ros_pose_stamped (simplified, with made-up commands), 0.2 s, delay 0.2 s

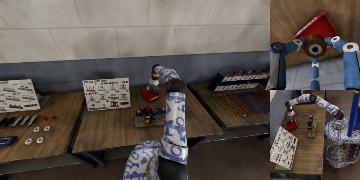R 679 -84 1000, 8 -1 -100, 73 69 6, 43, tips 0 -30 147, 27 16 147, -24 14 146. Base. Camera 24 145 1621, 73 -6 -68, -8 -100 0
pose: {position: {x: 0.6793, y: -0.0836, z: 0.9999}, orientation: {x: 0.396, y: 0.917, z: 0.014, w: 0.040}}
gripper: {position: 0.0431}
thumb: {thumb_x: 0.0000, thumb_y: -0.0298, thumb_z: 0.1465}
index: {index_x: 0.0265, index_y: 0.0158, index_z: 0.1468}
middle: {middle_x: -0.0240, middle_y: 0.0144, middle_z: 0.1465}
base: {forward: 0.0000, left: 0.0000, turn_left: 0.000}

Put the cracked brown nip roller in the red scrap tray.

pose: {position: {x: 0.6787, y: -0.0836, z: 1.0008}, orientation: {x: 0.396, y: 0.917, z: 0.014, w: 0.041}}
gripper: {position: 0.0281}
thumb: {thumb_x: 0.0000, thumb_y: -0.0207, thumb_z: 0.1439}
index: {index_x: 0.0140, index_y: 0.0082, index_z: 0.1422}
middle: {middle_x: -0.0131, middle_y: 0.0090, middle_z: 0.1425}
base: {forward: 0.0129, left: 0.0000, turn_left: 0.000}
